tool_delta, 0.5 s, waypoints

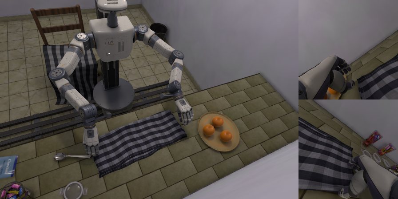R -171 1022 368, 1 100 -2, 20 -2 -98, 80, tips 15 0 124, 21 94 125, 4 95 126, -13 95 122, -28 96 107. L 338 956 515, 24 80 -55, -32 60 73, 30, tips 15 -24 124, 21 -70 125, 4 -70 126, -13 -70 122, -27 -72 109. Camera 1044, 11 82 57, 99 -13 0

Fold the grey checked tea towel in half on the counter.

R500511507500500500499i500499500m501501500r500500500l500500501 L500500500500500500501t500500500i500500501m500500500r500500500l500500500
